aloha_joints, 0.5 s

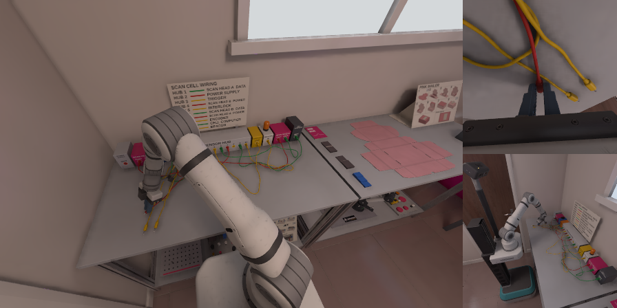R joints -37 47 99 42 42 -123, 444 420 23, -27 36 -89, -81 -59 0, 11. Torso joints 572. Base. Camera 4 132 727, 70 -16 -70, -22 -97 0
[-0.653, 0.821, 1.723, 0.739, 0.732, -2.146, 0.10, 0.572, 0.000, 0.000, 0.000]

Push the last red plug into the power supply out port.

[-0.691, 0.758, 1.614, 0.507, 0.768, -1.593, 0.00, 0.572, 0.000, 0.000, 0.000]
